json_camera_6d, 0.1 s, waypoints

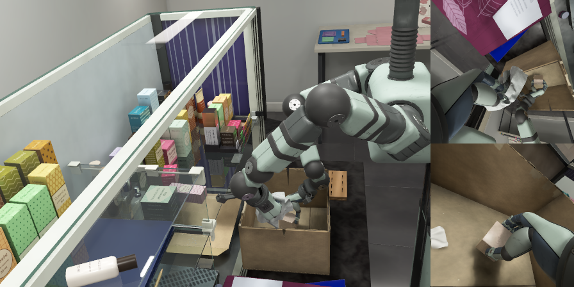R 272 279 1616, -4 96 28, -80 -20 56, 49, tips 14 8 105, 17 70 105, 3 70 105, -10 70 102. L 149 167 1233, 20 -13 97, -56 -83 1, 0, tips 7 -40 102, 18 -38 104, 3 -47 109, -10 -38 103. Base. Camera 1093, -11 -88 -46
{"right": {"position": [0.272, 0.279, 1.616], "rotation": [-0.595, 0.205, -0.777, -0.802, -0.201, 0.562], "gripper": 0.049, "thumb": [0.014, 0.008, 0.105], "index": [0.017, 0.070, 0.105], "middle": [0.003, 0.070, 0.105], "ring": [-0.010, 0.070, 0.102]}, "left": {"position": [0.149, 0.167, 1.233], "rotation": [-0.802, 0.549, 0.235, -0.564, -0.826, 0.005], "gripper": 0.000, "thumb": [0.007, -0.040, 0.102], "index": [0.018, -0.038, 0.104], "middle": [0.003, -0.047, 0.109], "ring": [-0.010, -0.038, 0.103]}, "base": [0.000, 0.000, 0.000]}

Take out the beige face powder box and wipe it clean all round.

{"right": {"position": [0.262, 0.202, 1.575], "rotation": [-0.595, 0.205, -0.777, -0.802, -0.202, 0.562], "gripper": 0.036, "thumb": [0.014, 0.039, 0.098], "index": [0.017, 0.051, 0.102], "middle": [0.003, 0.061, 0.103], "ring": [-0.010, 0.065, 0.102]}, "left": {"position": [0.151, 0.164, 1.240], "rotation": [-0.803, 0.546, 0.236, -0.561, -0.828, 0.005], "gripper": 0.000, "thumb": [0.017, -0.063, 0.088], "index": [0.015, -0.024, 0.096], "middle": [0.004, -0.029, 0.099], "ring": [-0.010, -0.038, 0.102]}, "base": [0.000, 0.000, 0.000]}
